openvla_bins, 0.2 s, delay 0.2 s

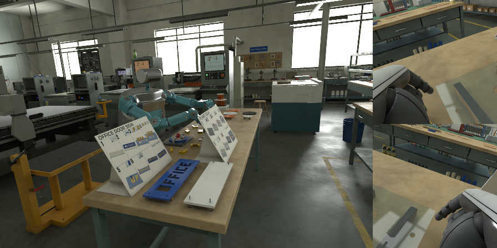R 189 62 1749, 21 75 63, 94 3 -35, 58, tips 15 -3 125, 15 97 126, 6 44 74. L 268 6 1957, -11 97 -22, -94 -3 35, 64, tips 15 5 124, 15 -103 125, 6 -44 74. Base. Camera 518, -6 -97 -23

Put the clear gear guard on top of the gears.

129 134 131 128 128 128 155 128 128 128 128 128 128 128 128 128 128 134 128 128 128 128 149 128 127 128 128 128 128 129 128 128 128 128 128
